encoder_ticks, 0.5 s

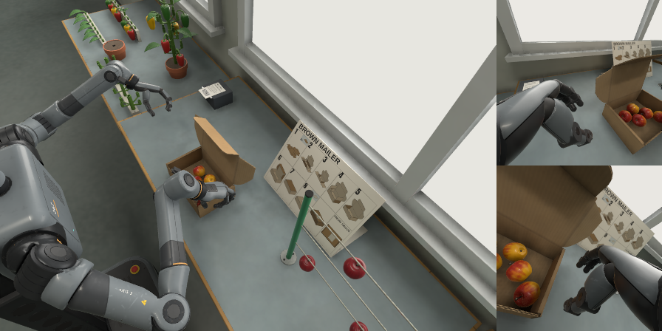R joints 40 51 -54 123 26 -88 78, 550 -119 925, 1 -1 -100, 99 -15 1, 69, tips 18 6 124, 28 92 125, 6 91 125, -12 35 96. L joints 5 54 13 109 85 -72 22, 551 339 1000, -5 -62 -79, -100 8 0, 49, tips 17 -14 123, 27 -79 125, 6 -80 125, -16 -80 121. Torso joints 648. Base. Camera 321 -650 1895, 34 50 -80, 84 -54 2
2501,2633,1433,3448,2339,1049,2931,69,18,6,124,28,92,125,6,91,125,-12,35,96,2110,2663,2193,3287,3020,1227,2293,49,17,-14,123,27,-79,125,6,-80,125,-16,-80,121,648,0,0,2048

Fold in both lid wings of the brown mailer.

2346,2795,1666,3441,2593,1369,2786,50,17,9,124,27,82,125,6,81,125,-15,78,121,2210,2625,2067,3259,2853,1306,2585,31,17,-29,121,26,-68,124,6,-71,124,-15,-74,121,648,0,0,2048
